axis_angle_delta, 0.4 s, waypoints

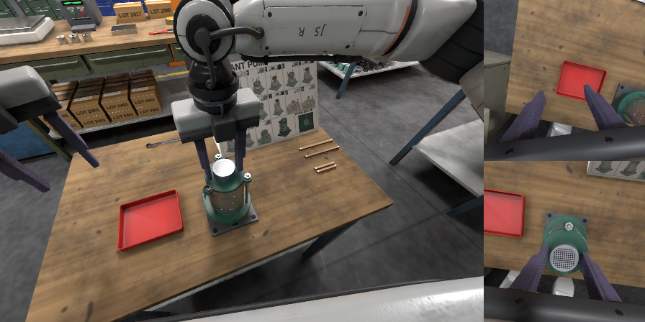R 392 0 192, 0 0 -100, 23 -97 0, 58. L 386 286 238, 1 1 -100, 58 -81 0, 70. Base. Head -7 50. Camera 146 -9 512, 63 -8 -77, -12 -99 0

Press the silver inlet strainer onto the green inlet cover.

right position: 0.0 0.0 1.4; rotation: 0.38 -0.77 -0.51 0.1; gripper: 6.4
left position: 0.0 0.0 0.0
base: 0.0 0.0 0.0
